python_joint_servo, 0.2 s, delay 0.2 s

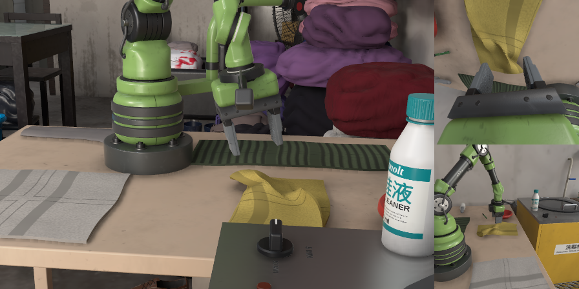R joints 6 39 117 26 26 -11, 305 3 863, 11 19 -98, -51 -83 -22, 58. Camera 931 -595 1110, -74 61 -28, 64 77 1
arm.servo_j([0.108, 0.683, 2.035, 0.450, 0.446, -0.196])
arm.gripper.move(0.058)

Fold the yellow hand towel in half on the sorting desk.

arm.servo_j([0.204, 0.638, 2.371, 1.305, 0.374, -1.217])
